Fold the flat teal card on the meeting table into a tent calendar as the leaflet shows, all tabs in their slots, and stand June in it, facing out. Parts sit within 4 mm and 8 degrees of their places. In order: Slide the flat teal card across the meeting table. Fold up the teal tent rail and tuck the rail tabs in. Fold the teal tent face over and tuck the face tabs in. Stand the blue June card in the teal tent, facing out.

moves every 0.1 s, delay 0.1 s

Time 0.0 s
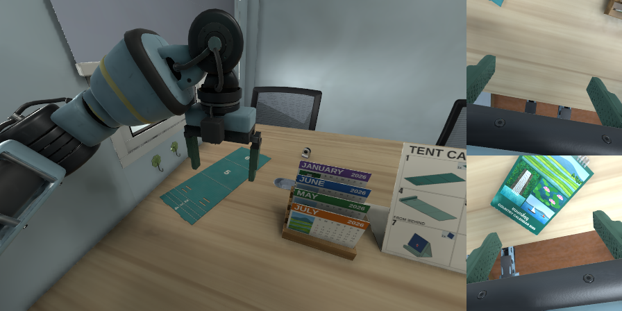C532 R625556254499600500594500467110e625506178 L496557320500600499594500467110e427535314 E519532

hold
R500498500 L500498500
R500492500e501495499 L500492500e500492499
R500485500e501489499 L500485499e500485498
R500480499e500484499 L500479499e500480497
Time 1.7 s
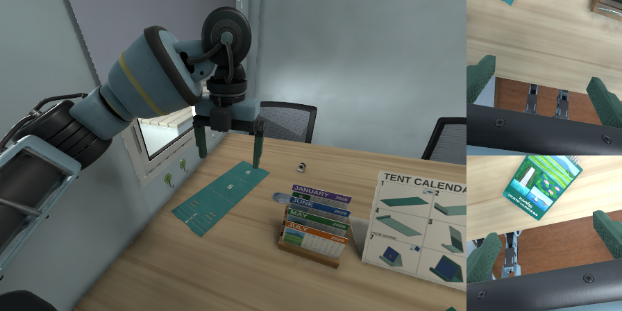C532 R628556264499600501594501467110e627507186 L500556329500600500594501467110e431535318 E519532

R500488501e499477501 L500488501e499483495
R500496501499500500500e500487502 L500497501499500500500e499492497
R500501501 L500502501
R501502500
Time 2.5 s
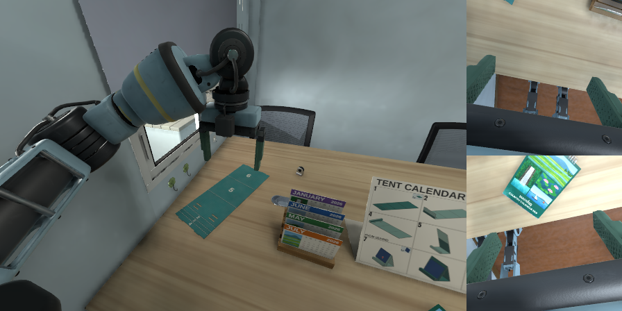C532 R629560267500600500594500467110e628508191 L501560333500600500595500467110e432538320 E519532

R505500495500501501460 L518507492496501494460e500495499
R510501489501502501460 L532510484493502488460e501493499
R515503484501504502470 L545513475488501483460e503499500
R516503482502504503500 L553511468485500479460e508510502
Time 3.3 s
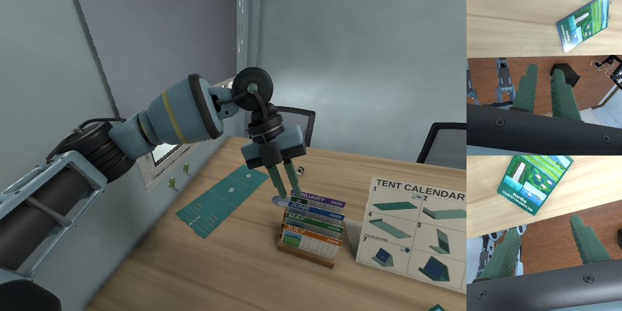C532 R640564255492600504591509459061e634523178 L537567310546581463581445481018e440548321 E519532

R510515483501502505500e507535486 L550484461473494478500
R506518486501501506500e504527489 L546478466470492479500
R503519490501499506500e500516488 L541473472469491480500
R501518492501498506500 L536469479469490482500
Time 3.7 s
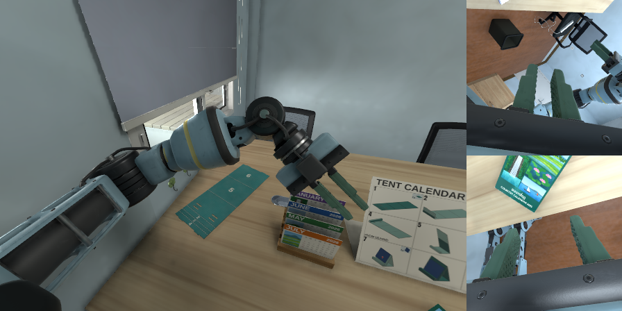C532 R642572249483598506589518459061e635535172 L557558295571542443561423519018e447564320 E519532

R499519495501498506500 L532468486468490484500
R497519498501497506500 L528468493467490485500e514532490
R494519501501495505500 L524471500466489487500
R492518504501494505500 L520474508466489489500
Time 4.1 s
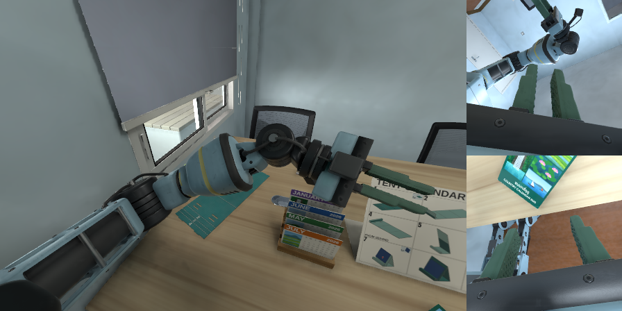C532 R641580248474596506589527464061e635536170 L570544291584497446539433563018e454578316 E519532

R491517506501494505500 L517477514466489490500
R490517508501493505500 L515482520466488492500
R488515510501492504500 L513487525465488494500
R487513512500492503500 L511494528465488495500
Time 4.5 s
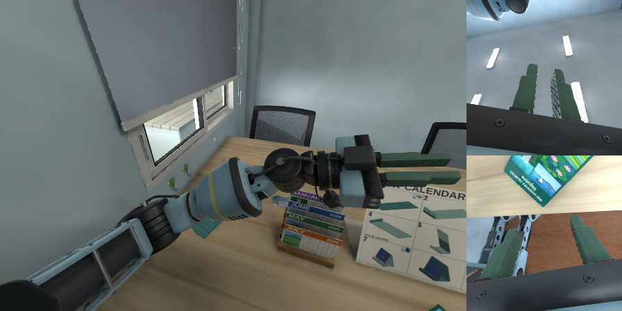C532 R636588251466594505591534474061e637543174 L577536300589465471519472594018e458588311 E519532

R486512514500491502500 L508501530466488496500
R486510515500490502500e505540523 L507509532466489497500
R486508515500490501500e503535526 L505516533466489498500
R486506515499489500500e502528528 L504523532465488499500
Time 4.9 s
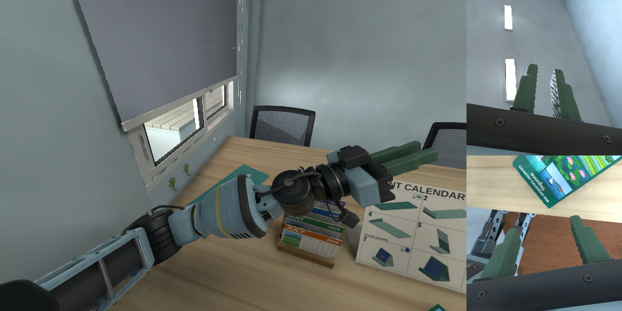C532 R630592258463593499592536488061e640560184 L580540313589456508502523597018e459592309 E519532

R485505516499489499500e501521528 L502531530465488501500
R486502516499489498500e500515528 L501537526466489503500
R486500515499488498500e499510527 L499543523466489504500
R487499515499488497500e499506527 L498551518465489505500
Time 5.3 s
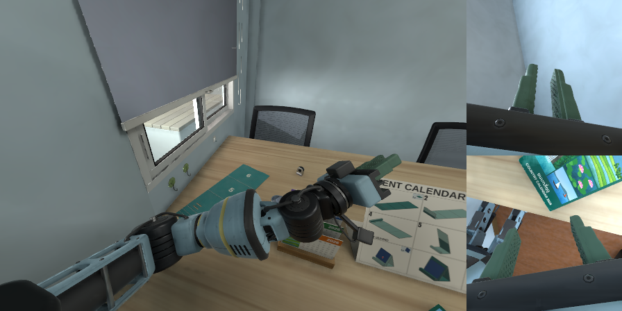C532 R624593265466594491594534504061e640567196 L581556325586474543485569571018e461595306 E519532

R488497515499489495500e500498525 L496554512466489505500
R489495514499489494500e500491524 L494559506466489507500
R491493513498488493500e500485522 L492561498466490508500
R493492512498489493500e500480520 L490562491467490509500
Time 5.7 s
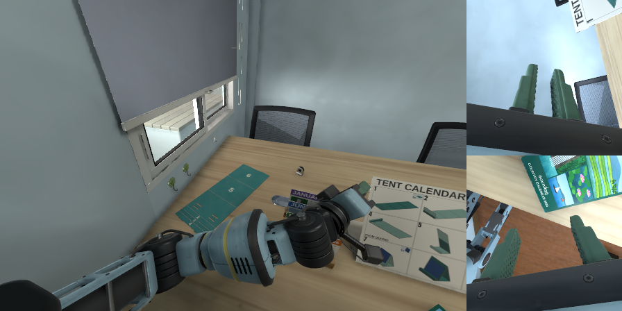C532 R619591271477596484595526520061e640564207 L578581328578510561469592524018e463603299 E519532

R495491511498490492500e500477518 L488562484468491511500
R497489510498490491500e499473517 L486559477469492512500
R499487509498490490500e498471516 L484557472471492513500
R501484507498492489500e497469514 L482552467472493513500
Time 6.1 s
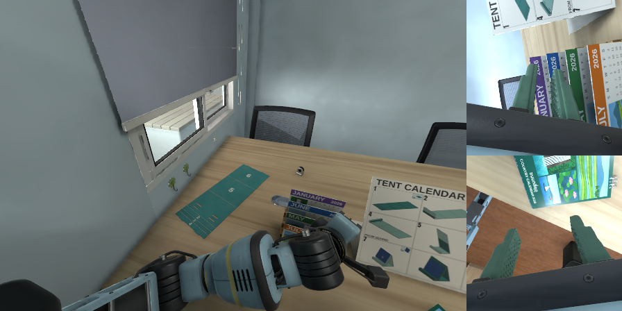C532 R618586276494597478593514534061e639553215 L572608318565552556453585476018e466611291 E519532

R502484506497493488500e496468512 L480549461472494514500
R504484504497493489500e495470510 L481539463476495513500e504509487
R504486503498495491500e495476506 L485528470482497510500e503506491
R503491501499498494500e497484503 L490517481489498507500e502504494
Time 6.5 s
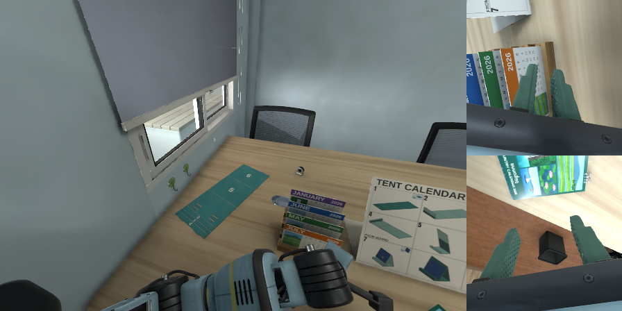C532 R619579277512596475590500543061e637540219 L564625303549579536442561446018e468615284 E519532

R502496500 L496507492495499503500
hold
hold
hold
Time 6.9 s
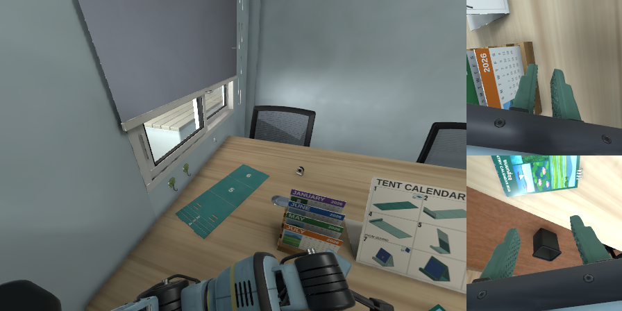C532 R620578277514596474590498543061e637538219 L563627300547582533441557443018e468616283 E519532

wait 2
L500500500 B500500506
B500500515
B499500526
B499501536
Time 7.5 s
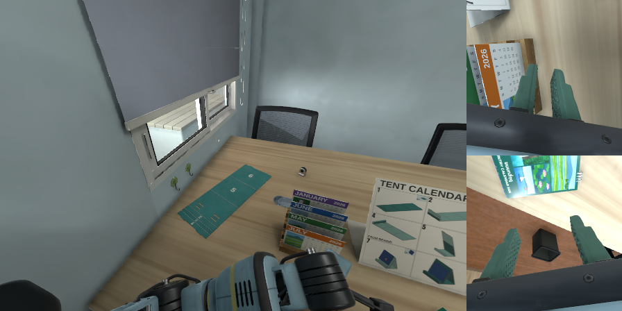C532 R620578277514596474590498543061e637538221 L563627300547582533441557443018e467616283 E519532

B499501546
B498501555
B498501562
B498500568
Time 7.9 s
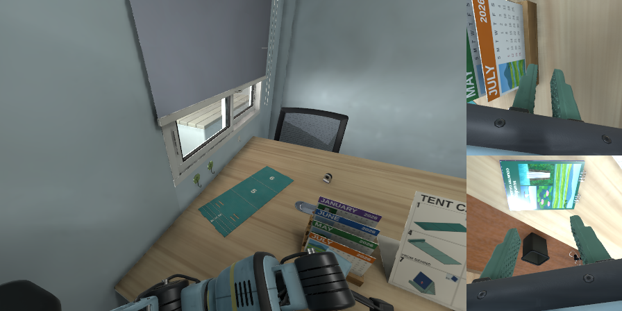C532 R620578277514596474590498543061e636538223 L563627300547582533441557443018e466616282 E519532

B498500572
L500500500 B498501576
B498501577
B498501578
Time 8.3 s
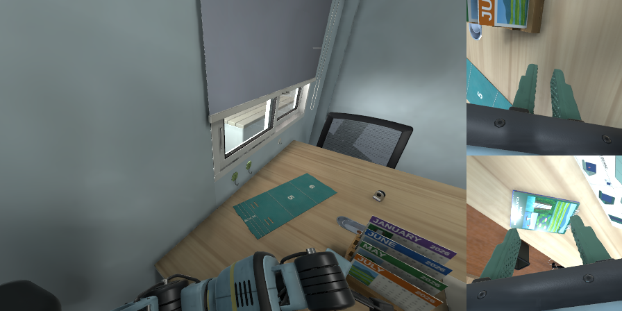C532 R620578277514596474590498543061e636538224 L563627300547582533441557443018e465616282 E519532

B498501576
B498501573
B498501569
B498501563
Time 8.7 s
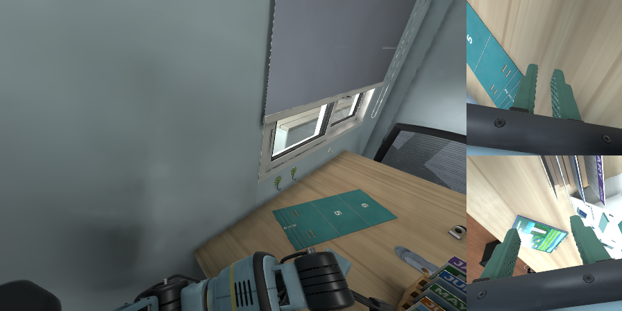C532 R620578277514596474590498543061e636538223 L563627300547582533441557443018e466616282 E519532

B498501556
B499500548
B499500539
B499500529
